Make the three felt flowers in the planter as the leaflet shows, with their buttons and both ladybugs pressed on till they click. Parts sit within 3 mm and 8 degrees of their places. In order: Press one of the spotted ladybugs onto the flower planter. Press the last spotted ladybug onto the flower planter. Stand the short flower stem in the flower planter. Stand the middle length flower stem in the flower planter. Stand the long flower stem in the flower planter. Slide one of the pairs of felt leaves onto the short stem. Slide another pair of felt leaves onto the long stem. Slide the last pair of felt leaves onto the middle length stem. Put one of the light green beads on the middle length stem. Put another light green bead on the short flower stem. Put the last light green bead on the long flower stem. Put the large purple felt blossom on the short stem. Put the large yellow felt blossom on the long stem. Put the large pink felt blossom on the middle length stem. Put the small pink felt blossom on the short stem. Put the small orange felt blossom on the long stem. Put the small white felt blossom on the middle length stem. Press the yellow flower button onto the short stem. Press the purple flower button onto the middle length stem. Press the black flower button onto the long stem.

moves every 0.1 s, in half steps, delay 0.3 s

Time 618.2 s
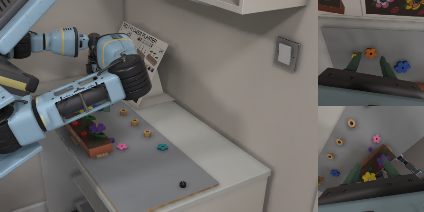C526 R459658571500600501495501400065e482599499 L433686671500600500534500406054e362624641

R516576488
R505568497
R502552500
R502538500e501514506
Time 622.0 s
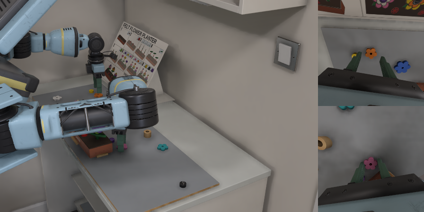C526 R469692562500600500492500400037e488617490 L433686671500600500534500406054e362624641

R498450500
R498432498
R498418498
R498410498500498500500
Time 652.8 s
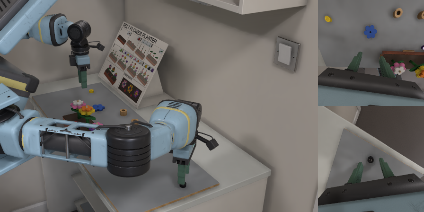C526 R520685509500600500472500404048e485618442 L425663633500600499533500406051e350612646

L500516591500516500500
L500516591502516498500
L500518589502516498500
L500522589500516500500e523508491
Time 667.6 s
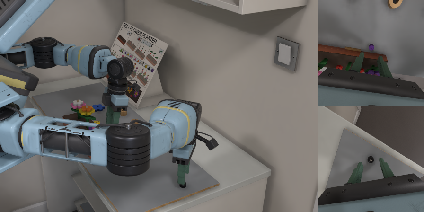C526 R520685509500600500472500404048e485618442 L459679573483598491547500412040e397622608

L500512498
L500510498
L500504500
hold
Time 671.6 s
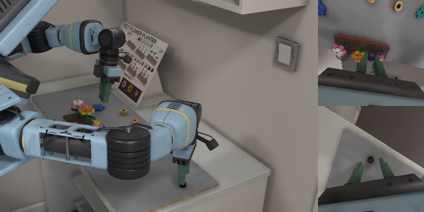C526 R520685509500600500472500404048e485619441 L450654580484598490554500416020e391609615

L430504553500482500500
L435506550500482500500e430502551
L448512537500486502500
L464520525500490502500
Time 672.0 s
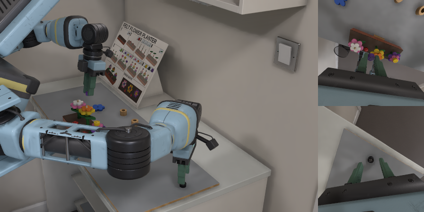C526 R520685509500600500472500404048e485620441 L435654591486598488565500424020e377609631

L480530513
L493526507500498500500
L498522502
L500516498
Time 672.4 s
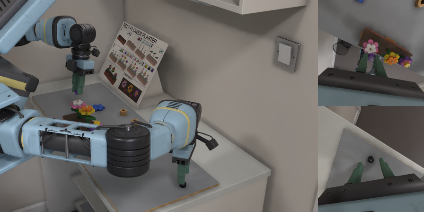C526 R520685509500600500472500404048e485619442 L425657599487598486572500430020e364611639

L502512498
L502508500
hold
L500502502
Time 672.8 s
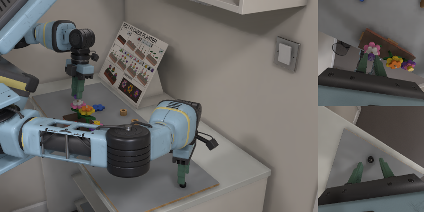C526 R520685509500600500472500404048e485619442 L425661599487598486572500431020e363614640

hold
hold
hold
L502502498
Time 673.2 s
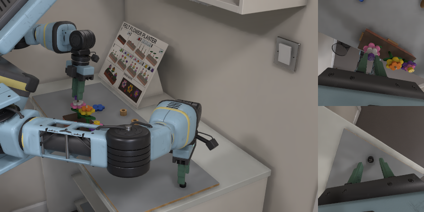C526 R520685509500600500472500404048e485619442 L425662599487598486572500431020e363614640

L502504498
L502506500
hold
L502504500
L502506500
L500506500
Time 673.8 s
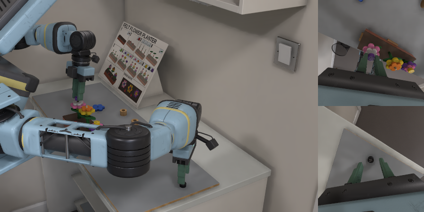C526 R520685509500600500472500404048e485619442 L425663599487598486572500431020e363615640

L500506500
L500506500
L500504500
hold
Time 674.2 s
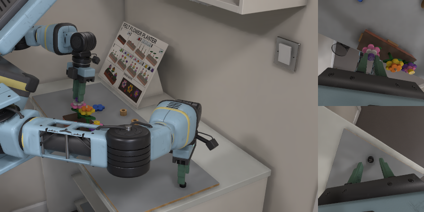C526 R520685509500600500472500404048e485619442 L425664599487598486572500431020e364615640

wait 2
L498504500
L498506500
L498506500
L500508500
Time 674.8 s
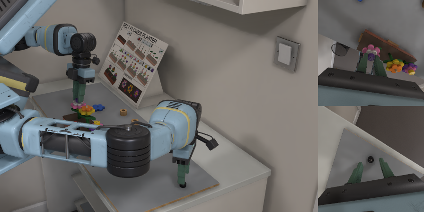C526 R520685509500600500472500404048e485619442 L425665599487598486572500431020e364616640

L500510502
L498512502
L498514500
L498516500
L500518500
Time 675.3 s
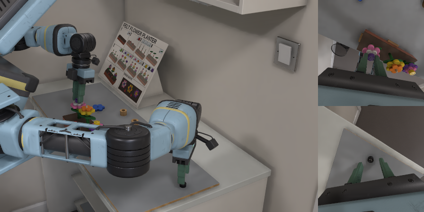C526 R520685509500600500472500404048e485619442 L425665599487598486572500431020e363616640

L500520500
hold
hold
hold
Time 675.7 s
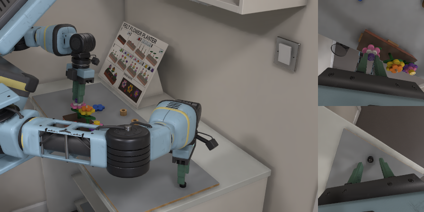C526 R520685509500600500472500404048e485619442 L425665599487598486572500431020e363616640

L500514502
L500510502
L500506500
L500500500
L500498500
L500496500
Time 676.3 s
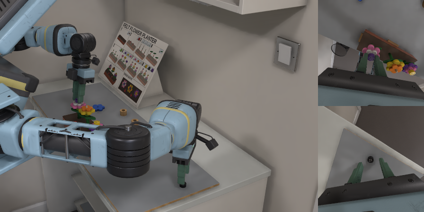C526 R520685509500600500472500404048e485619442 L425665599487598486572500431020e363616640

L500494500
L500494500
L500496500e498488500
hold
hold
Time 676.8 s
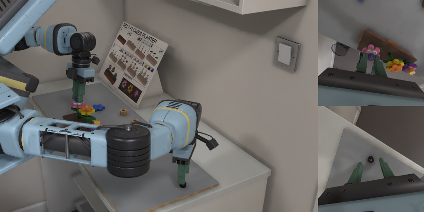C526 R520685509500600500472500404048e485619442 L425664599487598486572500431020e363616640

hold
L500502500
L500504502
L500506502
L500506500
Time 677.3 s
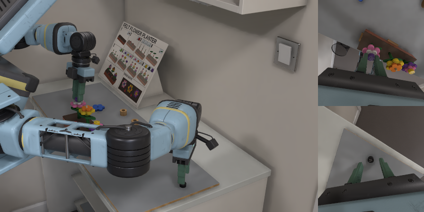C526 R520685509500600500472500404048e485619442 L425664599487598486572500431020e363614640

L500506500
hold
hold
hold
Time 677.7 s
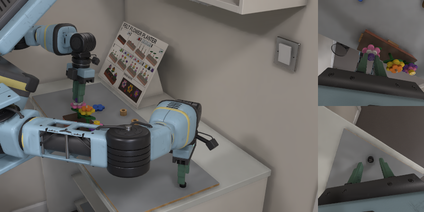C526 R520685509500600500472500404048e485619442 L425665599487598486572500431020e363615640

hold
L498504500500500500530
hold
hold
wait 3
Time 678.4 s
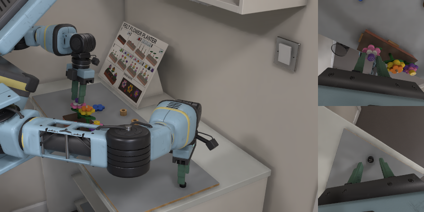C526 R520685509500600500472500404048e485619442 L425665599487598486572500431038e363615640

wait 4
L500488502
L502476502
L502460502
L499450506
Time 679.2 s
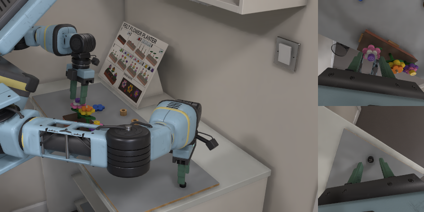C526 R520685509500600500472500404048e485619442 L425665599487598486572500431050e363615640

L487450524502502498500
L473456547505504495500
L459472563507504493500
L450488570507504493500
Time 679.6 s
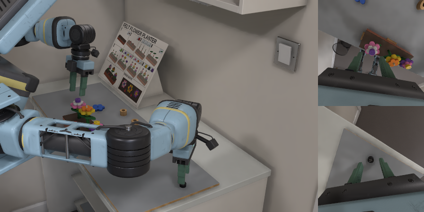C526 R520685509500600500472500404048e485619442 L425656600487598486572500430050e363612640

L448494572507506493500e424496524
L447494574509506493500
L450494572507504493500
L455494564507504493500
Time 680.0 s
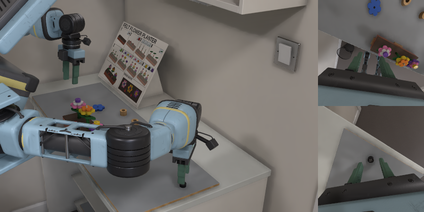C526 R520685509500600500472500404048e485619442 L415651614492599491570499428050e351610645

L462498553507504495500
L470498540505504497500
L478500529502502498500
L483500522502500498500
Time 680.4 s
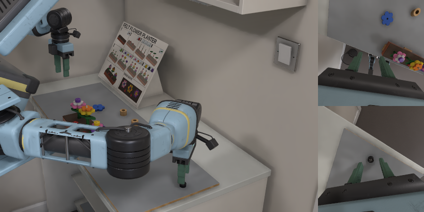C526 R520685509500600500472500404048e485619441 L405650629497600497567500426050e335610649

L489500519502500498500
L492502515
L494502511
L495500507502502500500
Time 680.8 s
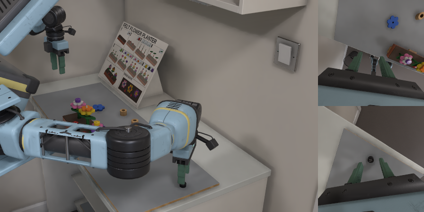C526 R520685509500600500472500404048e485619441 L400650635499600499566500425050e327612649

L497500504
hold
hold
R500508502500500500495
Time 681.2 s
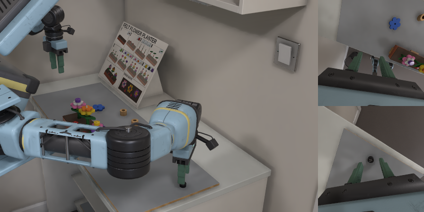C526 R520685509500600500472500404048e485619441 L399650637500600500565501424050e325612649

R500514502
R500522502500500500495
R498524500500500500495
R498522500500500500495
R500516500500500500494
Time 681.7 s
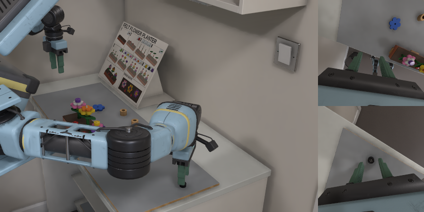C526 R520687509500600500472500404040e485620442 L399650637500600500565501424050e325612649

R500512498
R500510498
hold
hold
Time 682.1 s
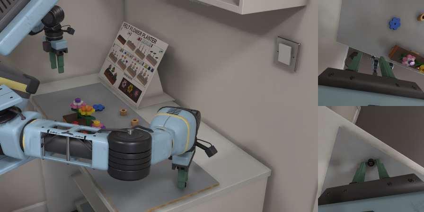C526 R520691509500600500472500404032e485621442 L399650637500600500565501424050e325612649

hold
R500500500500500500468
hold
hold
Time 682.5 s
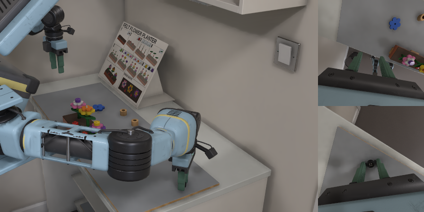C526 R520692509500600500472500404032e485622442 L399650637500600500565501424050e325612649

hold
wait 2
R500488500
R500474500
R500456500e497480494
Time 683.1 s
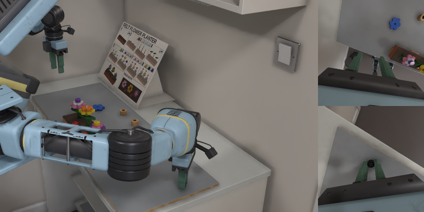C526 R520692509500600500472500404020e485622442 L399650637500600500565501424050e325612649

R498442502
R498422502
R498408502500500500500
R491402509500498500500
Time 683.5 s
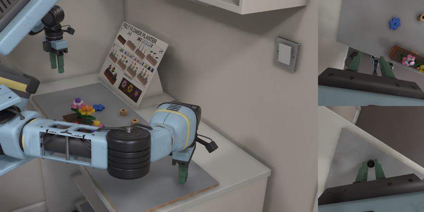C526 R520685509500600500472500404020e485620442 L399650637500600500565501424050e325612649

R479408519500494500500
R461424537500488500500e503468521
R443446551500482502500
R433470559500478500500
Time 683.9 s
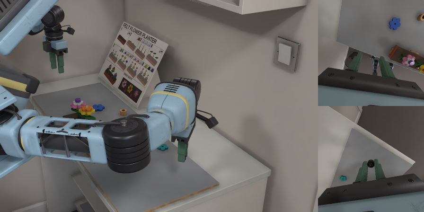C526 R518666510500600500473500404020e484615441 L399650637500600500565501424050e325612649

R429488563500478500500
R425496564500478502500e510482546
R423496564500478502500
R422496568500478500500
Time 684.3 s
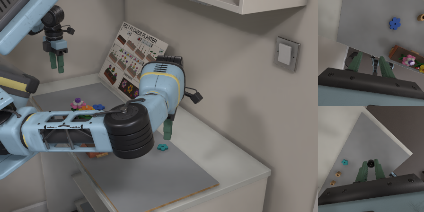C526 R506655522501600500487500401020e485609446 L399650637500600500565501424050e325612649

R422500568500478500500
R422498566500476500500e503482565
R423496564502476500500
R421496564502478500500
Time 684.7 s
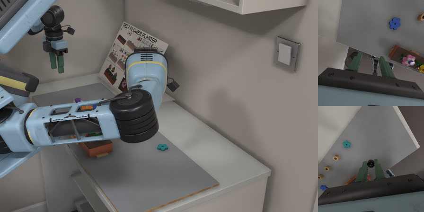C526 R489655536500600500503500400020e487606457 L399650637499600500565501424050e325611649

R421498564500478502500
R423500564500478502500e491486580
R425498564500478500500
R424496566502476500500
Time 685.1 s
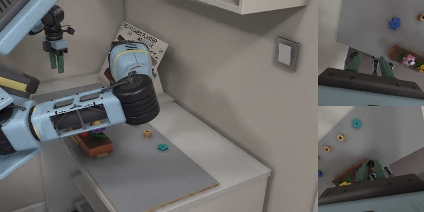C526 R472654550501600500521500402020e488602472 L399650637499600500565501424050e325612649

R426498567502476500500e477490582
R426498565500478500500
R427496563500480500500
R436498554500482500500
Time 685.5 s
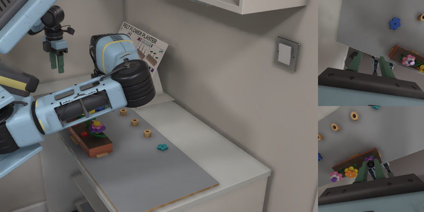C526 R455654564500600500538500407020e485600490 L399650637499600500565501424050e325611649

R450504542502486500500
R468514528502490500500
R481520518500494500500e489504521
R490520511500496502500 L500500500
